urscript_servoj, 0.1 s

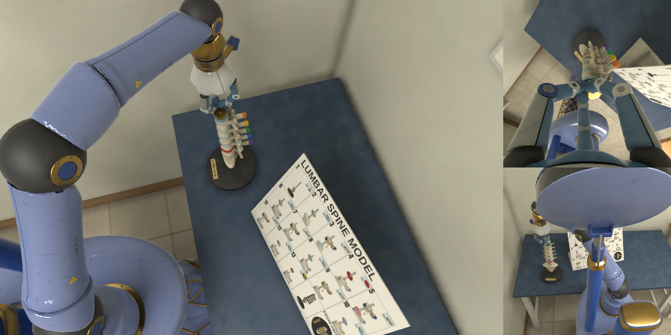R joints -58 30 -16 74 8 77 114, 411 385 340, 0 1 -100, 30 -95 -1, 0, tips 0 -10 144, 6 0 141, -7 -4 140. Torso joints 512. Base. Camera 389 -92 1001, 8 41 -91, 97 -25 -3
servoj([-1.0086, 0.5167, -0.2784, 1.2951, 0.1463, 1.3401, 1.9983])
rq_move(255)
set_thumb([0.000, -0.010, 0.144])
set_index([0.006, 0.000, 0.141])
set_middle([-0.007, -0.004, 0.140])
set_torso([0.512])
set_base([0.000, 0.000, 0.0000])

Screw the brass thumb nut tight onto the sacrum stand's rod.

servoj([-1.0077, 0.5142, -0.2797, 1.3016, 0.1448, 1.3392, 1.9977])
set_thumb([0.000, 0.003, 0.136])
set_index([-0.008, -0.005, 0.132])
set_middle([0.010, -0.006, 0.131])
set_base([0.000, 0.000, -0.0001])
